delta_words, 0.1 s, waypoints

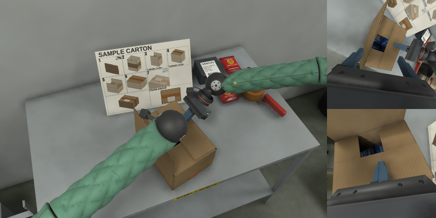R 87 961 660, -61 70 -36, -51 0 86, 0. L 23 821 522, -3 88 47, 70 -31 64, 98. Base. Camera 1110, 1 80 60, 100 -2 0

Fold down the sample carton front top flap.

R down 5 tipright 1 open 1 L left 2 near 13 tipaway 4 cw 10 tipleft 4 close 4 B501500500
